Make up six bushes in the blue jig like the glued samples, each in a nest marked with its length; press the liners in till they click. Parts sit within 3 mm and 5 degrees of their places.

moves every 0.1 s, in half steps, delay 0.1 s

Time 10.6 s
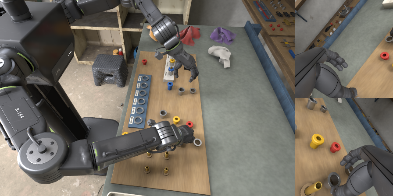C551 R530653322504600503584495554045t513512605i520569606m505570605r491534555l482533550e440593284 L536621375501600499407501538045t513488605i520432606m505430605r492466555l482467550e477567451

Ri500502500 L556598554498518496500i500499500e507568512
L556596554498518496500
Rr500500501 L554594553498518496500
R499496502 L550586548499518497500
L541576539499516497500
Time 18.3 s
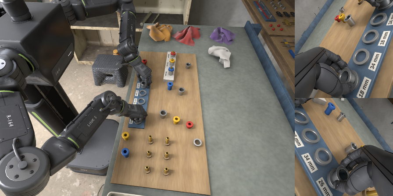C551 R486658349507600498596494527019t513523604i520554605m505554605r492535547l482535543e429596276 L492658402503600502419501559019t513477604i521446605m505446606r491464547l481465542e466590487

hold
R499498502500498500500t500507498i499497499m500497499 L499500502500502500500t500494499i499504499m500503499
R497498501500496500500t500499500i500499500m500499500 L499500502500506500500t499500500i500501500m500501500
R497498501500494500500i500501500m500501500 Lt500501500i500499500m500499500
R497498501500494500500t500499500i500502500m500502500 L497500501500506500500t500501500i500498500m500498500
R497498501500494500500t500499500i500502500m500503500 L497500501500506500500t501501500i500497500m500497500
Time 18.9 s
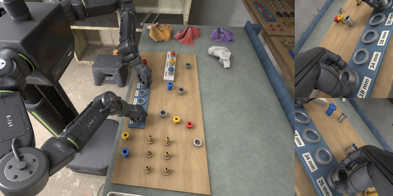C551 R486658349507600498595494530022t513521604i520556605m505555605r492535547l482535543e429596276 L492658402503600502421501561022t512480605i521446605m505445606r491464547l481465542e466590488

R498498499500492500500t500497500i500503500m500503500 L498496499500508500500t501502500i500496500m500496500
R500492500500492500500t500492500i500508500m500509500r500499503l500499503 L499484497498508499500t500508500i500489500m500489500r500501503l500501503
R500482500500490500500t500490500i500511500m500511500 L504472491498510499500t500511500i500486500m500486500e504472498
R497468498500488500500m500510500r500499506l501499505 L515464467498512499500i500490500m500490500r500502506l501501505
R491458492502484501500i500505500 L529466438500516500500t500504500r500500503l501501502
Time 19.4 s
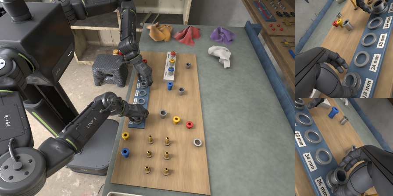C551 R486656349507600498593494535040t513513604i520566605m505566605r492534550l481534545e428595275 L493655401503600501425502566043t513488605i520433605m505433606r491465550l481466545e466588488

R485458476502482501500l500500502 L541476409499518502500m500500499r500500503l500500501
R474466459502480501500r500500502l500500501 L550484396497518501500r500500502l500500501
R465480444502482501500m501500500r500500502l500500501 L551490390496518499500i499500500
R459494435503482502500 L551492387496520499500
R459504435502480504500l500500501 L550494389497520498500r500500501l500500501
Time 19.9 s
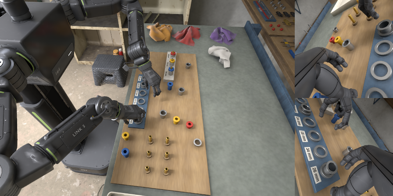C551 R482649341507600500588494548046t512510604i520568605m505569605r492534555l482533549e419589270 L503651381502600500434502575047t512490605i520431605m505431605r491466554l482467548e474584472

R463508440501480503500 L549496391497518498500l500500501e524498388
R470510451502480501500l500499501 L546500401497518498500
R477510463502482501500 L540502418496518499500r500501501l501500501
R484510477502486501500 L528508444496514499500
R491508489 L517508468497508498500
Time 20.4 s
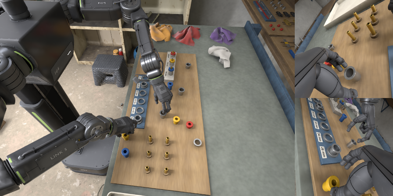C551 R475651329505600503580494560046t512510604i520568605m506569605r492534555l482533550e403586265 L513651358501600498446502584047t512490605i520431605m505431605r491466555l482467549e479584449

R497506498499496502500 L507506486l500500501
hold
L499500502
hold
hold
hold
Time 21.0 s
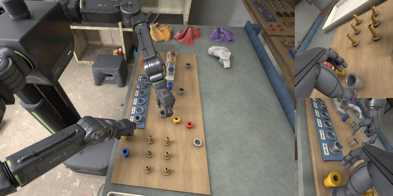C551 R474652328504600503578495562046t512510604i520568605m506569605r492534555l482533550e402586265 L514652355502600497448504585047t512490605i520431605m505431605r491467556l482467550e479586445

R498498503
R497498505 L498498503
hold
L498498503
hold
L498498503
hold
Rt500503500i500497500m500497500 L498500503t500497500i500503500m500502501
R499506502t500505500i500495500m500495500 L499510504i500501500m500501500
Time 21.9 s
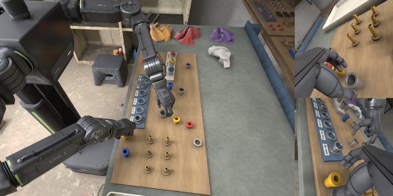C551 R474652328504600503578495562046t512510604i520568605m506569605r492534555l482533550e402586265 L514652356502600497448504585047t512490605i520431605m505431605r491467556l482467550e479586445

R500514500t500505500i500495500 L501520506t501492499i500504500m500503500r500499498l501500499
R502520501t500501500i500499500m499500500 L502528504500502500500t500500499i500501500m500501500r500499500l501500500
R501522503t500505500i500498500m500498500 L501528503t500495500i500504500m500504500r500500499l500500499
R499516502t500501500m500498500 L499522502t500502500i500501500m500501500r500500501l500500501
R496510502t500502500m500498500 L498514503
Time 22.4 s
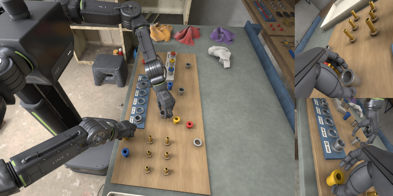C551 R475656328504600503578495562036t513516604i520564605m505564605r492534555l482533550e403587265 L515657356502600497449504586037t513485604i520435605m505435605r491466555l482467550e479589444

R496504502t500507499i499495499m500496499r500500499l501501499 L496508502t500502500
Rt500501500i500499500m500499500r500500501l501500500
Rt500499500i500501500
Rr500500501l500500501
hold
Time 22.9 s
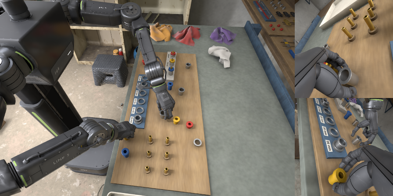C551 R475657328504600503578495562032t513517604i520562605m505562605r492534556l483533550e403588265 L515659356502600497449504586039t513487604i520435605m505435605r491466556l482467551e479590444

Rt500502500i500498500m500498500 Lt500497500i500503500m501503500
R499498502500502500500t500505500i500496500m500495500 L497498501500498500500t500495500i500505500m501505500
R501498503500504500500i500496500 L498498499500494500500i500505500m500505500
R501498503500506500500t500504500i500496500m500495500 L498498499500494500500t500496500i500505500m500505500
R499498502500506500500t500499500i500495500m500498500 L497498501500494500500t500496500i500505500m500505500
R499498502500506500500t500502500i500499500 L496500502500494500500t500496500i500505500m500505500
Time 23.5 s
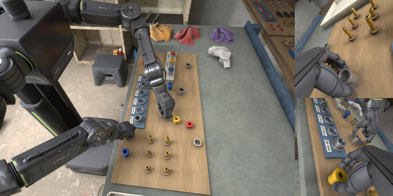C551 R475657328504600503580495560025t513520605i520558605m505557605r492534556l482533550e403588265 L515659355502600497446504584028t513482604i520441605m505441605r491466556l482467551e479590443

R499498502500506500500t501508498i499498499m500497499r500500498l500500499 L498500503500492500500t500496500i500506500m500505500
R498492503500508500500t501514497i499497499m500495498l500500498 L498498503500492500500t500496500i500506500m500505500e502498494
R498484503500510500500t501514497i499495499r500500497e498498499 L498496503500492500500t500501500i500501500m500505500e502494494
R502468508498512499500t501513497i499493499m500493498l501500498 L496486507498492499500t500495499i500502499m500501499l500500499e501488506
R506456516498516499500r500500498l501500498 L489474517498490499500t501489497i499504498m500502498r500500498l500500498
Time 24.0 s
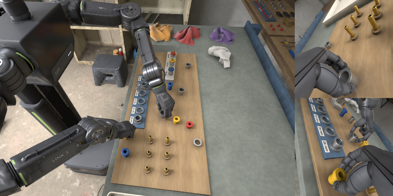C551 R475655328504600503583495555023t513522604i520558605m505557605r492534553l482533548e403588265 L515659356502600497442503581021t513480605i520446606m506447606r491466556l482467551e479590443

R514452533500518500500r500500498 L471466541500486500500t501486496i499505498m500503498
R521454548500520500500r500500498l500500498 L451468566500482500500t501490498r500500497l501500498
R530466560500520500500 L435476587500480500500t500490497i499506498m499505498l501500498
R535478566500518500500r500500498l500500498e583496524 L429484597500478500500t500489497i499507498m499506498r500500498
R533486565501518498500e584500532 L425488599501478503500t501488497r500500498l500500498
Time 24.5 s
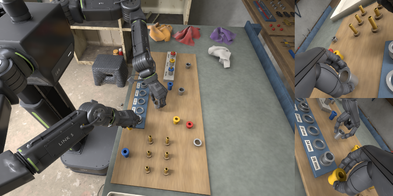C551 R479646336504600502590496543023t513522604i520558606m506557605r492533551l482533546e410587267 L507653367503600497432504573019t513478604i520446605m505446605r491466553l482467547e478586455

R531492559501518498500r500500498l500500498e579502536 L428492598501478503500r500500498l500500498
R525496550499520497500 L433496590502478501500r500500498
R520500539498518499500 L442500577502480501500r500500498l500500498
R511504527500514500500t500513497r499501499l500501499 L457506553502484501500
R506508513500510500500 L473510533r500499498l500499498
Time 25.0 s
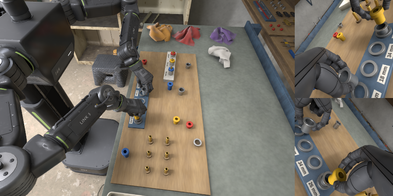C551 R486645348505600501595495530023t513522604i520558606m506557605r492533549l482533544e426588273 L493651386504600497421505561019t513477604i520446605m505446605r492466550l482467545e473586474

L487508516502494501500
hold
Rr500501499l500501500
Lt500488497r500499499l500499499
hold
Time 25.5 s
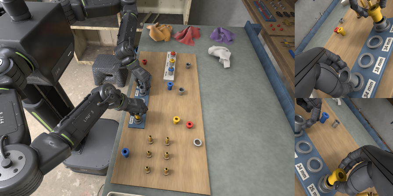C551 R486647348505600501596495527023t512521604i520558606m506557605r491535547l482535543e429589275 L491653389503600498419504558019t513477604i520446605m505446605r492465548l482466543e472588477

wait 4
L497500501
hold
hold
hold
R497500501
L498500499
R496502499 L501504498498500499500
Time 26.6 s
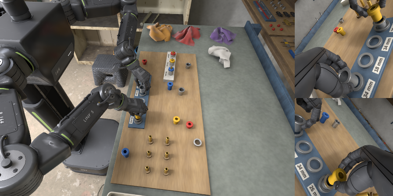C551 R486647348505600501596495527023t512521604i520558606m506557605r492535547l482535543e429589275 L491653389503600498419504558019t513477604i520446605m505446605r492465547l482465542e472588477

R497506501 L501508498
R497510501 L500510500
R497512501 L497510501
R497512501501500498500 L497510501
R497512501 L497508501
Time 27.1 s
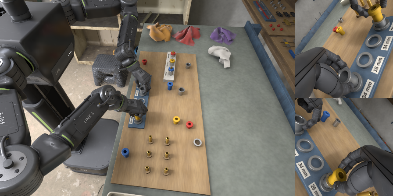C551 R486649348505600501596495527023t512521604i520558606m506557605r492535547l482535543e428590275 L491655389503600497419504558019t513477604i520446605m505446605r492465547l482465542e472589477

R497512501502500497500 L497508501
R497512501
R497510501t502513496i500494498m499493497r500501500
R497510501 L499500502
R497510501
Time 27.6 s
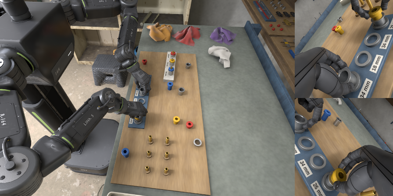C551 R486651348506600502596493527023t513521604i520558605m505556605r492536547l482535543e428591275 L491656389503600497419504558019t512477604i520446605m505446605r492465547l482465542e472590476

R499510502
R499510502
hold
R497504501
hold
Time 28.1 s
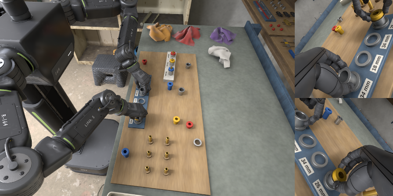C551 R486654348506600502596493527023t513521604i520557605m505556605r492536547l482535543e428593275 L491656389503600497419504558019t512477604i520446605m505446605r492465547l482465542e472590476

hold
R499498502
Rt500510498i499495499m500496499 Lt501491498i499505499m500504498r500499500
R499498502498500503500t500503500i500498500m500498500 Lt500497500i500502500m500501500r500499500
R499498502498500506500t500499500i500501500m500501500 Lt500501500i500499500m500499500r500501500
R499498502498500506500t500499500i500501500 Lt500501500i500499500m500499500r500501500
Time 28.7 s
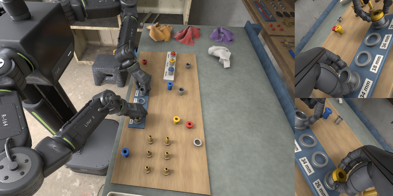C551 R486654348506600502596494527023t513521604i520558605m505556605r492536547l482535543e428593275 L491656389503600497419504558019t513478604i519446605m505446605r492464547l482465542e472590476

R499496502498500506500t500499500i500502500m500502500 Lt500502500i500498500m500498500
R499490502497500505500t500498500i500503500m500502500 Lt500502500i500497500m500497500
R499484502497500505500t500494500i500506500m500507500r500499501l500499501 Lt500505500i500494500m500493500r500500501l500500501
R499480502r500499504l500499503 Lt500510500i500488500m500488500r500502502l501502502
R496480502r500499503 Lr500501505l500501503
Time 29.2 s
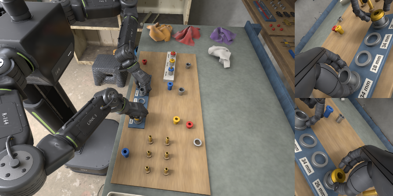C551 R486653348501600500596499527031t513518604i521562605m505560605r492536547l482535543e430591276 L491656389503600497419504558027t512481604i520442605m505442605r492465547l482465543e472590476

R485486497i499501500r500499506l501498503 Ll501502505
R471492493r500499504l501499504 Lr500500503l500501504
R465498491m501501500r500499504e481496490 Li500499500r500500502l500500503
R468502493r500500502e483494489 Lr500500502l500500501
R481508497l500500501 Ll500500501e502492497
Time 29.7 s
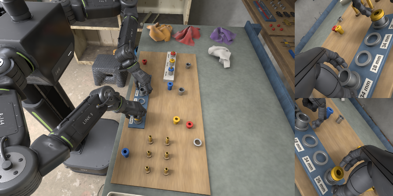C551 R482650347500600500596500527039t513514604i520565605m505565605r492534554l482533549e427590274 L491656389503600497419504558046t512490604i520432605m505432605r492466553l482467548e472590476

R490514501 Lr500500502l500500501
R497514501
R499512502 Ll501500501
R497512501
Ri501501500
